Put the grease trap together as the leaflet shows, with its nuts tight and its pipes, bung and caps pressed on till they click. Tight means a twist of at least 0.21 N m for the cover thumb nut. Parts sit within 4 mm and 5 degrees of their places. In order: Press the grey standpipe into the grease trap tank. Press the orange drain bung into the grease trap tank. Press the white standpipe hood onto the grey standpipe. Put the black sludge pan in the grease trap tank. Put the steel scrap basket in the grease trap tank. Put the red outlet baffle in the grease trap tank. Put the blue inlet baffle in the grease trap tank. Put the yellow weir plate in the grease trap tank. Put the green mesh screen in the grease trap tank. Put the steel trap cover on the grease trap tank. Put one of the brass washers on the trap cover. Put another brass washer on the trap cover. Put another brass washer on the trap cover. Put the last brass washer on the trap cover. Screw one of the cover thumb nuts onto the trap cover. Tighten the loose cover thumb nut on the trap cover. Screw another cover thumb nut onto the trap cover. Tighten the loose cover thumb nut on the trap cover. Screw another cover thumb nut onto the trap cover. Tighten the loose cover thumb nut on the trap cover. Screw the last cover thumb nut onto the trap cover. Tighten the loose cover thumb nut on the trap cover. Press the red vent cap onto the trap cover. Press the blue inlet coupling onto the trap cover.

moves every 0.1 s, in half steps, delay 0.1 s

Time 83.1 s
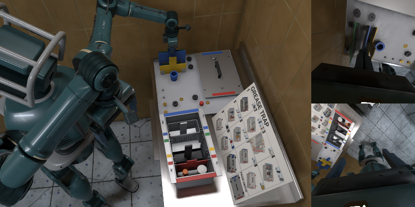C556 R469649334500600501443501418110e416628292 L508748502499600505506505400002e438669495

L501398497e480484497
L501400493e485484497
L502410481
L504436451
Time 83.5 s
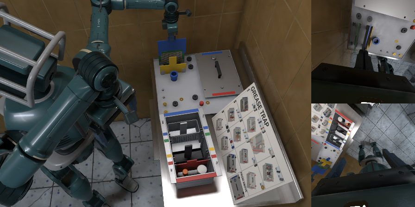C556 R469649334500600501443501418110e416628292 L508727501499600505506505400002e433665494

L506466420497500499500
L509484403497498499500
L509492399
L509496394
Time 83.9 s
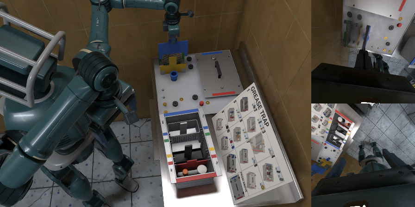C556 R469649334500600501443501418110e416628292 L509719486500600504507504400002e434661493

L509496392
L509494394498498501500e547512500
L509494394e555514498
L509494396497498499500
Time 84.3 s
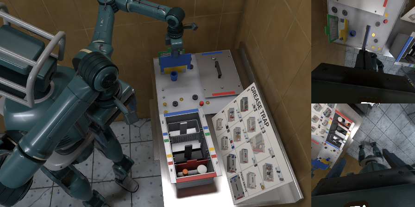C556 R469649334500600501443501418110e416628292 L511718460500600503508503400002e443661493

L509496396
L509496394
L509494394498498501500
L509494396
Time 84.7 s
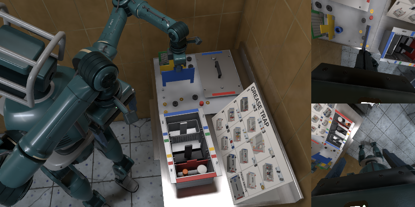C556 R469649334500600501443501418110e416628292 L513717436500600503509503400002e459665491

L509496396
L509496396
L509494394497498499500
L509494394e598570411
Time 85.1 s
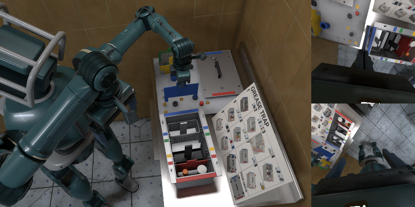C556 R469649334500600501443501418110e416628292 L515716413500600502510502401002e481677481

L509494396e586548404
L508496397497498499500e570522405
L508500402e554502418
L504518426e532488445
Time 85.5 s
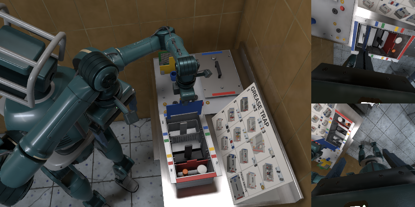C556 R469649334500600501443501418110e416628293 L517715390500600500512501401002e500688461

L504536455e513490477
L502538481e502496499
L500528496
L501514502
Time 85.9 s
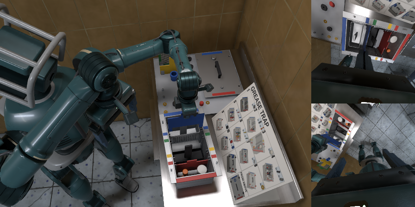C556 R469649334500600501443501418110e416628293 L517721382500600500512500401002e505687453

L501508502
hold
hold
hold
L500512500500498500500
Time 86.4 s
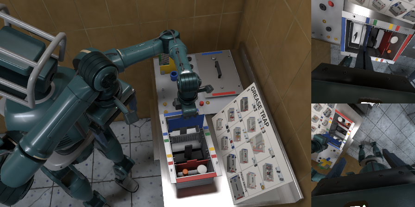C556 R469649334500600501443501418110e416628293 L517723382500600500512500401002e505687454

L499524498
L499530498
L500530500
L498532501
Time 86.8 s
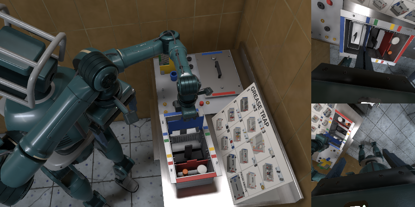C556 R469649334500600501443501418110e416628293 L517727381500600500512500401002e504689454

L500534500
L500550500
L502568499
L500580500
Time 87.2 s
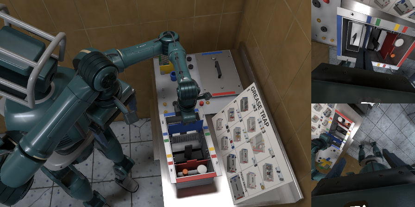C556 R469649334500600501443501418110e416628293 L517736382500600500512500401002e503691456

L500582500
L500572500
L500558500
L500540500
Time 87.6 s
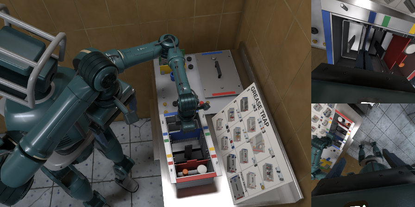C556 R469649334500600501443501418110e416628293 L517753382500600500512500401002e502696456

L500528500
hold
L500508500
hold
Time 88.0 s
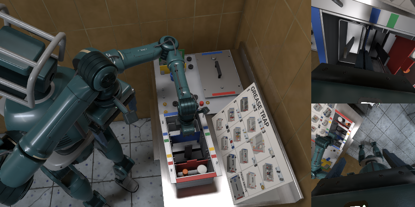C556 R469649334500600501443501418110e416628293 L517759382500600499512499401002e502698456

hold
L500504500
L500500500500500500515
L500500500500500500512
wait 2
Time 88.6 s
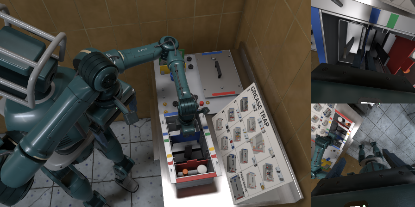C556 R469649334500600501443501418110e416629293 L517759381500600500512500401014e502698456

L500496500
L500484500
L499468503
L497448513
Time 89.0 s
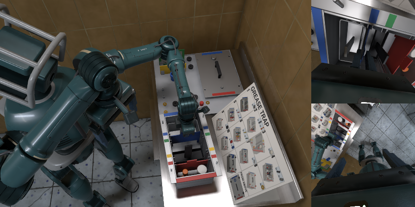C556 R469649334500600501443501418110e416628293 L517756382500600500512500401014e502698456

L497434529e489468526
L495452561e471456553
L493480591501502502505
L490496607
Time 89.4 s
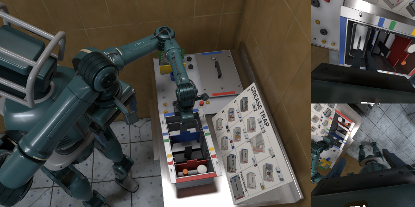C556 R469649334500600501443501418110e416628292 L516746392500600500512500401014e499691463

L491498608500502500500
L491498608
L490498611500502500500
L490500611
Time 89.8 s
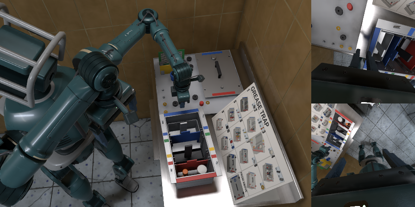C556 R469649334500600501443501418110e416628292 L514745416500600500511499401019e482680481

L492500610
L492498607500502500500
L492500610
L491500608
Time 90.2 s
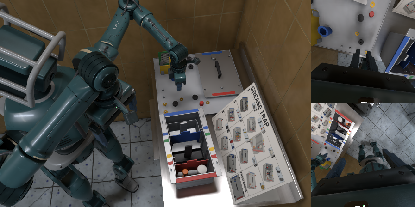C556 R469649334500600501443501418110e416628292 L513745440500600499509499400019e462668490

L490498611503502501500e432476512
L491498608
L492500610500502500500
L492500610
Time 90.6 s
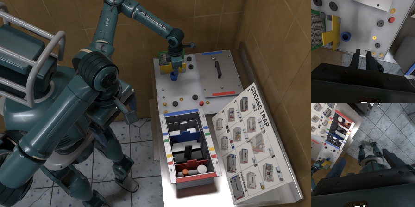C556 R469649334500600501443501418110e416628292 L511745464500600500508500400019e448662493

L491500608
L491500597502502499500
L494498580
L495498556
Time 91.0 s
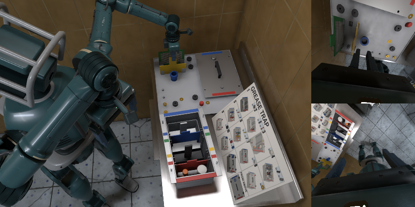C556 R469649334500600501443501418110e416628292 L509745487500600500507500400019e439661493

L497500533
L499500516
L500500509
hold
